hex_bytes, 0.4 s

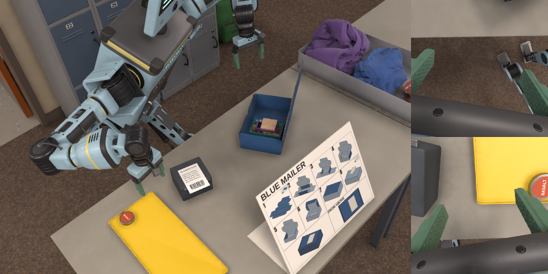R -284 1068 840, 3 100 0, -63 2 -78, 87. L 92 1017 1424, 7 99 -12, -88 0 -48, 110. Base. Camera 1188, -7 72 70, 100 9 0

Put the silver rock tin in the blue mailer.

53DCB78567EB7AD8E02B880080080080080080000E800800800
